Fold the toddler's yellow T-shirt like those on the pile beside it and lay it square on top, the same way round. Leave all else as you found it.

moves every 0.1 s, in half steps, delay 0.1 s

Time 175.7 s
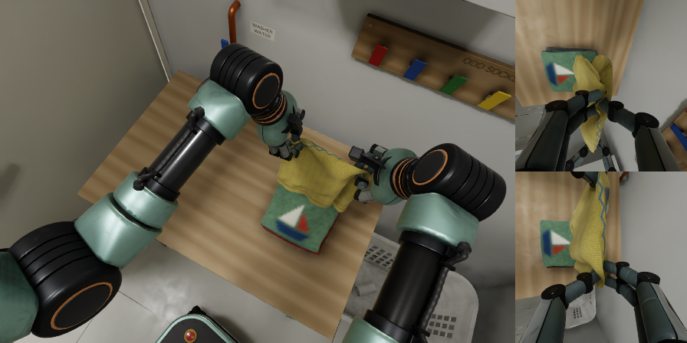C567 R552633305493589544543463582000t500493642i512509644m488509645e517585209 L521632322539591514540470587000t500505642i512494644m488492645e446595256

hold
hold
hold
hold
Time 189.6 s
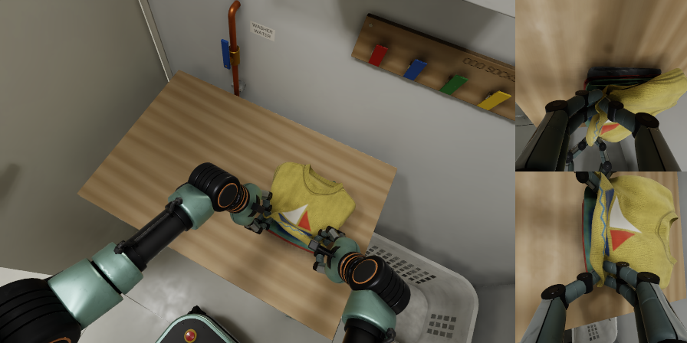C567 R540682280482589543544468584000t500493642i512509644m488509645e512600192 L509682298544590502539479590000t500505642i512494644m488492645e431607241

R495502490497500503500 L494502489
R495504490497500503500 L494502489499502501500
R495504490497500503500 L494502489496502502500
R495504490
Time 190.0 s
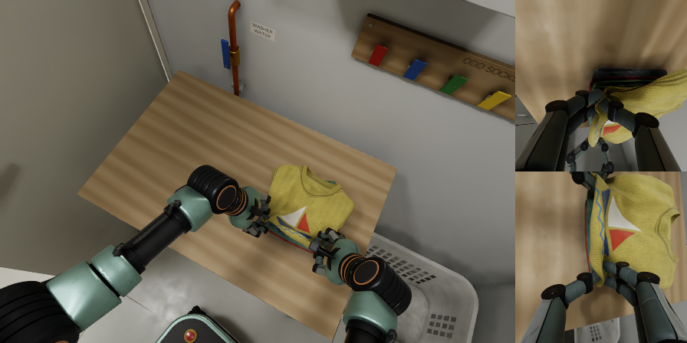C567 R540683279481589542545470584000t500493642i512509644m488509645e512600192 L508683296543590500540481590000t500505642i512494644m488492645e430607240

hold
L499500499
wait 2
R495502493499498501500t500520489i500483492m500483492 L498498496t500480488
R494502492497498503500t500518490i500485493m500485493 Lt500487493i500512495m500515493
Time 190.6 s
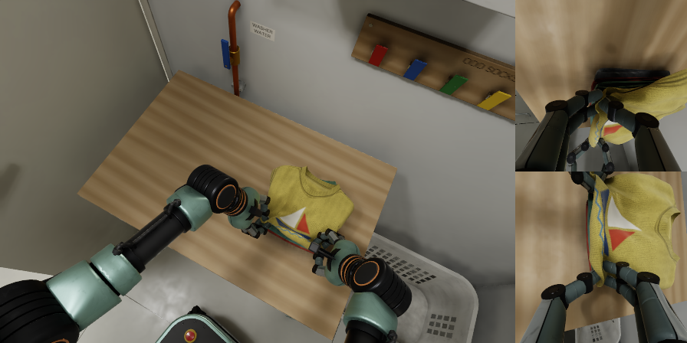C567 R539683279481589542545470584000t500493642i512509644m488509645e512600191 L507683296543590499540482590000t500505642i512494644m488492645e430607240

R495502490t500512494i500489496m500489496 L497498494t500499500i500501500m500503499
R497502492497500503500t500499500i500501500m500500499 L497496494497500500500t500510503i500492502m500494501
R495502493497500503500t500490503i500508502m500507502 L497496494t500514504i500488502m500490501
R495500493497500503500t500489503i500508502m500507502 L498496496i500491501m500492500
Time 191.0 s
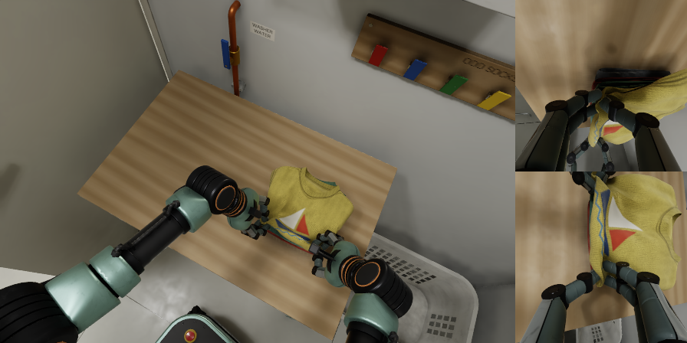C567 R539683278479589541545472585002t500491643i512510645m488511645e513600191 L507683295542591498540483590002t500509644i512490646m488489646e430607240

R497498494t500486502i500512502m500511502 L497498494499500499500t500512501i500490500m500491500
R498496496499500501500t500493501 L497496494t500504500i500496500m500496500
R496496496t500493500i500508500m500513500 Lt500506500i500493500m500493500
R496494496497500503500t500498500i500503500 L497496494497500500500i500496500m500496500
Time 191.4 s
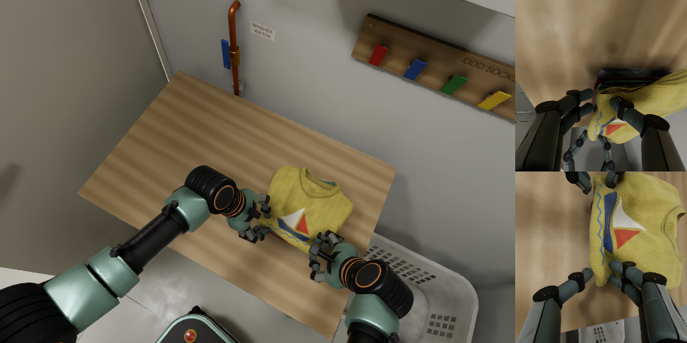C567 R538683277478589539545474585026t500478646i512521647m488520647e513600191 L507683294543590498540483590024t500521646i512481646m488481646e429607239

R496496496t500494500i500505500m500512500 L497498494t500507500i500493500m500493500
R498494496499500501500t500496500i500503500m500504500 L497496494t500503500i500496500m500496500
R498488493499500501500t500495500i500504500m500501500 L496488496t500505500i500495500m500495500
R500478492497500503500t500496500i500504500m500499500 L493478496i500496500m500496500
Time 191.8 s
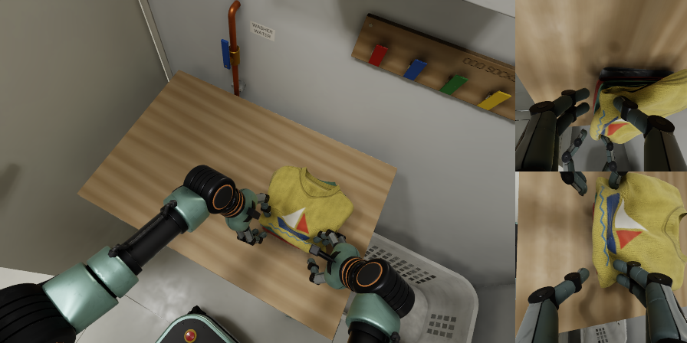C567 R538682276476589538546476586039t500472646i512526647m488530647e512601191 L506682294543590496540485590036t500527646i512474646m488474646e429608239

R502472491 L493472499t500504500
R502472491497498503500t500497500i500503500m500501500 L493472499t500503500i500496500m500497500
R502474491497498503500 L493474499
R504472496t500497500i500504500m500503500 L493474502t500503500i500496500m500496500
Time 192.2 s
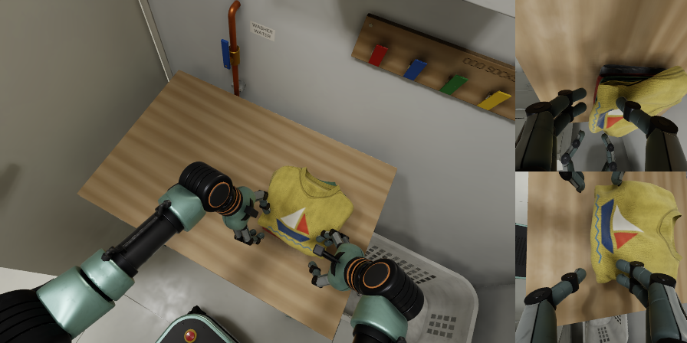C567 R538677275474590536546478586044t500469646i512530647m488530647e512601189 L505677294543590497540485590043t500531646i512470646m488471647e427608237

R510470507499500499500 L499470516503500503500t500503500
R521464519500502494500t500497500i500504500m500503500 L506464529507498504500t500504500i500497500m500496500
R525460529500502492500t500497500m500503500 L510460536510498504500i500497500
R525462529500502492500t500496500i500503500m500504500 L510462536510498504500t500504500i500496500m500496500
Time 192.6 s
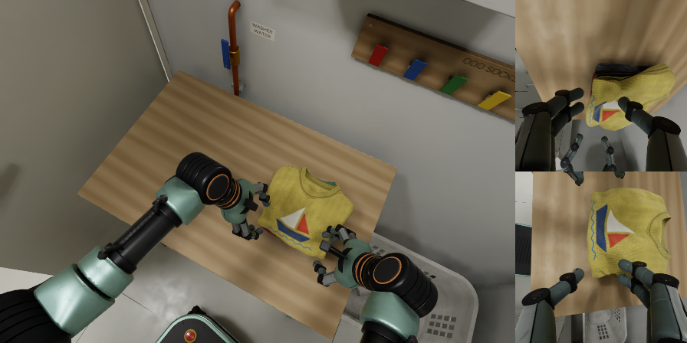C567 R542671277477590536546478586050t500466646i512533647m488533646e513600192 L505671298541591500539482590050t500534646i512467646m488467647e429607239

R525460529500502492500i500503500m500504500 L509460538510498504500
R525462523500502492500t500497500i500503500m500504500 L507462536510498504500t500504500i500496500m500496500
R527462524500502492500t500497500i500504500m500503500 L507460536511498502500m500497500
R525462526500502492500t500496500i500504500m500503500 L507462536510500504500t500504500i500496500m500496500
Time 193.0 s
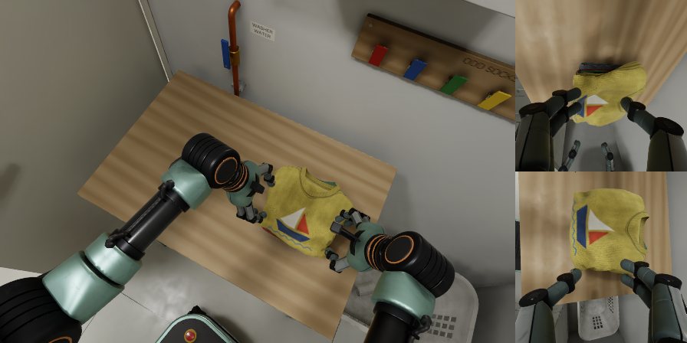C567 R548662284483592536546475585058t500462646i512537647m488537646e516596196 L507662307539592508539476589059t500538646i512463646m488463646e432606242

R525462526501502490500t500496500i500504500m500503500 L507462536510500504500
R522464523502502491500 L507464534510498504500
R515474516m500502500 L505474521
L502488507
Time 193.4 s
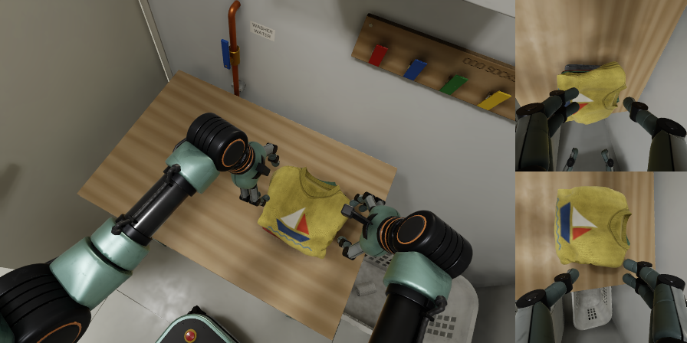C567 R553656289488592536545472585064t500459646i512540647m488540646e518593200 L509656314536592514539472588064t500541646i512460646m488460646e435604246

hold
hold
R498498493499506504500 L498500496494486497500
R500500492498512509500 L498502496487472493500
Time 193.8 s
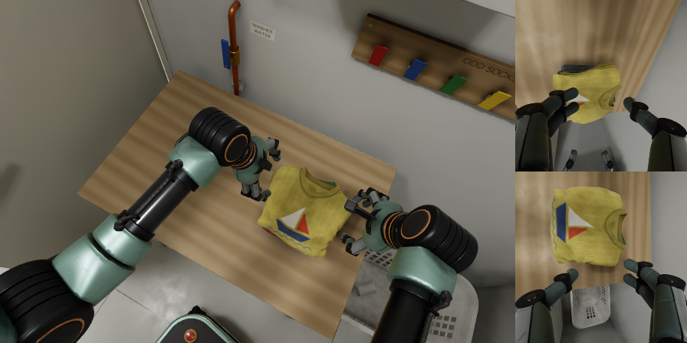C567 R553656289488592536546472585065t500458646i512540647m488540646e518593200 L509656314536592514538472588064t500541646i512460646m488460646e435604246

R501500490499514510500 L500502494480468492500
R501498490499514510500 L500500494480468492500
R501498490498514511500 L498500496479466494500
R500498492498514511500 L497500494479468494500
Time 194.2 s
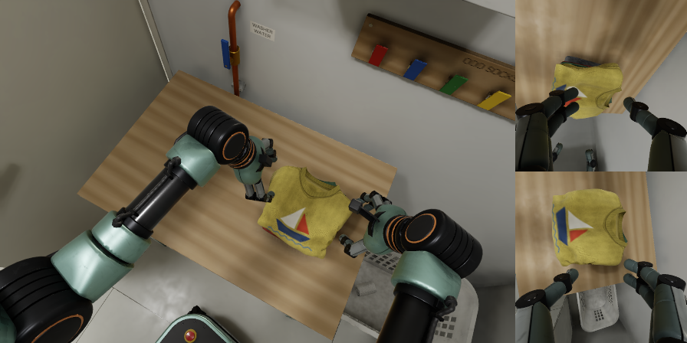C567 R553656287485592536556477580065t500458646i512540647m488540646e519593199 L509656314538592510515483597064t500541646i512460646m488460646e434604248

R501498490498514511500 L498498496479468494500
R498498490500512511500t500501500i500499500m500499500 L497500494480468495500
R500496489499512510500 L498500493480466495500
R500496489498514511500 L498500493479468497500
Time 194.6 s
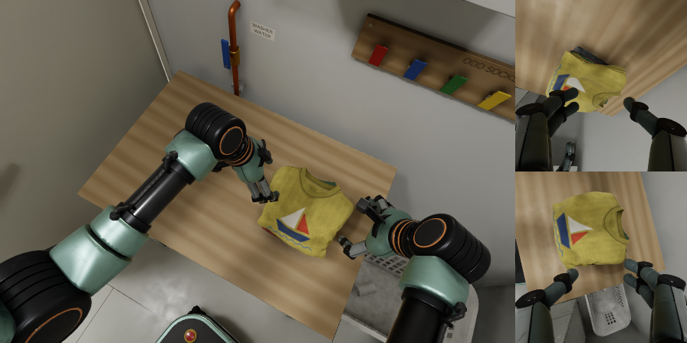C567 R553656286481591537566484574064t500459646i512540647m488540646e520594198 L509657313540592505488500599064t500541646i512460646m488460646e434604249

R501496490498514511500 L500498494479468497500
R500498492498514511500t500501500m500499500 L498498496479468497500t500499500i500501500m500501500
R500498492498512511500 L498498496479468497500
R500496492498512511500 L497496497479468497500
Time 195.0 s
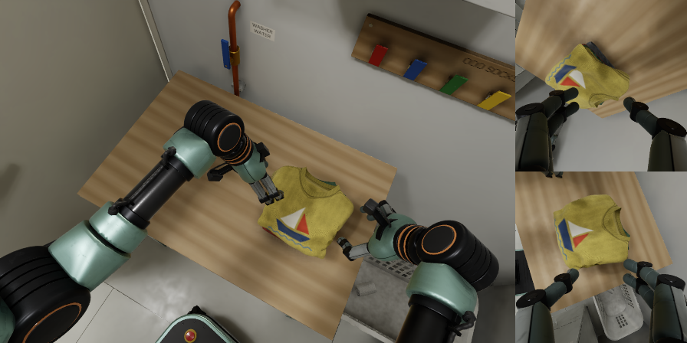C567 R554656284477590538574491567063t500459646i512540647m488539646e522594197 L509657312541591500465516592063t500541646i512460646m488460646e433603251

R501496490498514511500 L497496497477468498500
R501496490498514511500 L497498494477468498500
R500496489498512511500 L498498493479468500500
R500494492498512511500 L497498494479468500500
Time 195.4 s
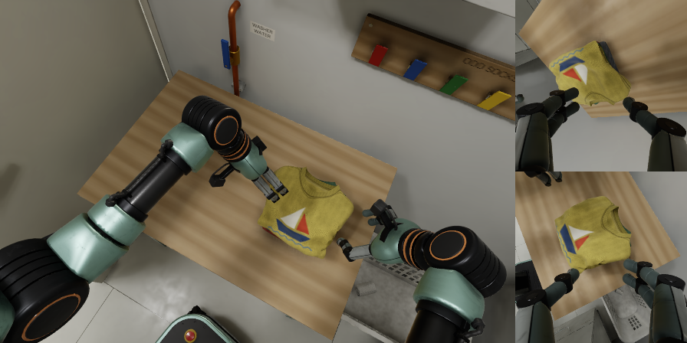C567 R554656283474589538580498560063t500460646i512540647m488539646e523594195 L509657311543590496448529580063t500540646i512461646m488461647e432603253

R500496492498512511500 L498496496479468500500
R500496492498512511500 L497496497476468500500
R498496490498512511500 L497496497476468500500
R501494490496514510500 L497496497477468501500
